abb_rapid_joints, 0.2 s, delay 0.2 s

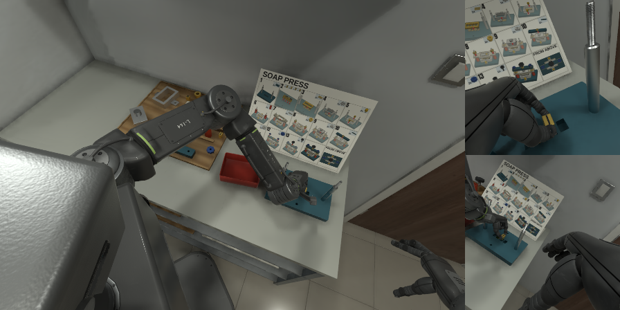R joints 61 54 -48 98 95 -67 -5, 542 -189 250, -10 26 -96, 72 68 12, 81, tips 13 -10 103, 18 89 104, 3 90 105, -11 90 102, -24 88 86. L joints 85 24 -121 95 26 -69 149, 595 94 51, 36 -25 -90, -76 -64 -12, 7, tips 13 -24 104, 13 -49 106, 5 -38 53, -8 -35 47, -18 -35 43. Torso joints 794. Base. Camera 187 -57 753, 29 47 -83, 88 -47 4
T_ROB_R: MoveAbsJ [61.4,54.3,-48.2,98.2,94.6,-67.3,-4.6], vmax, fine, tool0;
T_ROB_R: g_MoveTo 80.6;
T_ROB_R: Set_thumb [12.6,-10.3,103.3];
T_ROB_R: Set_index [17.7,89.0,104.3];
T_ROB_R: Set_middle [3.3,89.5,105.3];
T_ROB_R: Set_ring [-10.5,89.9,102.2];
T_ROB_R: Set_little [-23.6,87.9,85.7];
T_ROB_L: MoveAbsJ [85.0,24.4,-121.1,95.5,26.0,-68.9,148.6], vmax, fine, tool0;
T_ROB_L: g_MoveTo 7.0;
T_ROB_L: Set_thumb [12.7,-24.2,104.2];
T_ROB_L: Set_index [13.1,-49.5,105.7];
T_ROB_L: Set_middle [5.0,-38.1,53.1];
T_ROB_L: Set_ring [-8.5,-35.4,47.2];
T_ROB_L: Set_little [-18.4,-35.2,43.0];
Set_torso [794.5];
Set_base [0.0,0.0,0.0];

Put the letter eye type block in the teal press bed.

T_ROB_R: Set_thumb [12.5,-10.3,103.3];
T_ROB_L: MoveAbsJ [83.9,24.1,-120.8,94.5,25.6,-68.2,149.0], vmax, fine, tool0;
T_ROB_L: g_MoveTo 0.0;
T_ROB_L: Set_thumb [13.9,-37.3,100.6];
T_ROB_L: Set_index [16.1,-35.2,99.8];
T_ROB_L: Set_middle [5.0,-38.1,53.0];
T_ROB_L: Set_ring [-8.6,-34.7,47.8];
T_ROB_L: Set_little [-18.1,-35.3,43.1];
Set_base [0.0,0.1,0.0];
